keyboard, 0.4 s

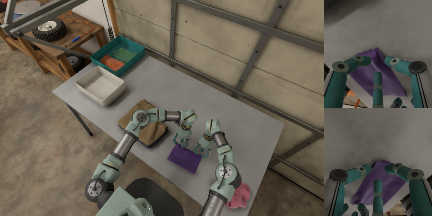R 237 1098 404, -15 95 -27, -47 -31 -83, 30, tips 0 -23 147, 20 11 147, -20 11 147. L 114 1101 470, -16 95 -27, 48 31 82, 31, tips 0 23 147, 20 -12 147, -20 -12 147. Base. Camera 1959, 0 83 56, 100 0 0

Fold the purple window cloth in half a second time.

R> d1 r34 s2 i9 l5 L> a1 r33 w4 i9 l5
